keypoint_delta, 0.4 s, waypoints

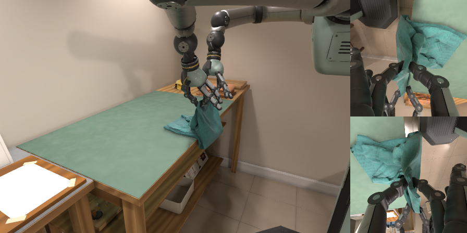R 147 247 885, -10 94 -33, 87 -8 -49, 0, tips 0 -9 146, 23 84 143, 0 9 149, -23 78 145. L 86 247 776, 23 94 26, -87 8 48, 0, tips 0 8 146, 23 -88 141, 0 -10 149, -23 -77 145. Base. Camera 1207, 0 36 93, 100 1 0

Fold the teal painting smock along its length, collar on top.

R498499501505500497497501502t500518491i500505497m500471485r500500500 L498500502504499497496500502t500483491i500500500m500528485r500501500 B500500500
